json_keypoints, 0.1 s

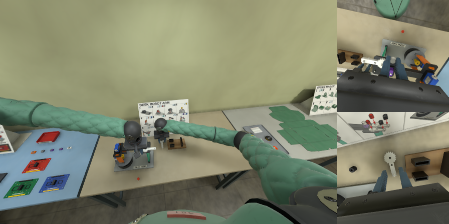R 642 -30 50, 0 0 -100, 3 -100 0, 32. L 480 111 221, 0 0 -100, 4 100 0, 15. Base. Camera 146 -10 844, 72 -10 -69, -14 -99 0
{"right": {"points": [641.3, -30.2, 170.5, 640.9, -4.4, 50.4, 642.2, -56.6, 50.5]}, "left": {"points": [479.7, 110.8, 340.7, 480.4, 128.1, 220.7, 479.0, 93.4, 220.7]}, "base": [0.0, 0.0, 0.000]}

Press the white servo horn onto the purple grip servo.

{"right": {"points": [641.5, -30.4, 170.1, 641.1, -4.5, 50.1, 642.4, -56.8, 50.2]}, "left": {"points": [517.1, 115.5, 362.4, 517.5, 125.6, 242.4, 516.7, 105.6, 242.4]}}
